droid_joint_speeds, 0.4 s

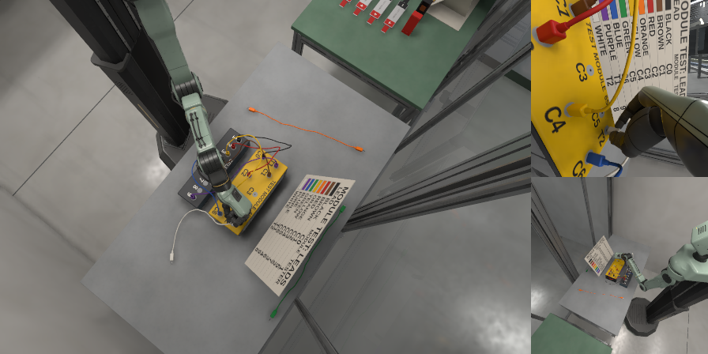R joints 53 12 102 4 -63 -60, 452 -499 129, -10 -64 -76, 99 -12 -3, 0, tips 24 44 146, 22 70 148, 8 53 77, -14 51 68. Torso joints 741. Base. Camera 588 -562 1289, -6 21 -98, 96 29 0

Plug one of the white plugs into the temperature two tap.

[0.02, -0.01, -0.05, 0.02, 0.06, -0.02, 1.00, 0.000, 0.000, 0.000, 0.000, 0.000, 0.000, 0.000, 0.000, 0.000, 0.000, 0.000, 0.000, -0.001, 0.000, 0.000, 0.000]
